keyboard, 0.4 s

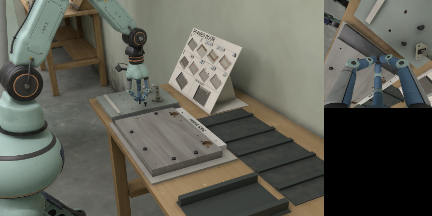R -125 622 1489, 0 100 0, 85 0 53, 9, tips 0 -12 146, 12 6 146, -11 6 146. Base. Camera 699, -2 41 91, 100 5 0

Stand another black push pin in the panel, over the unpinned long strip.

> d39 f1 s44 q2 x9
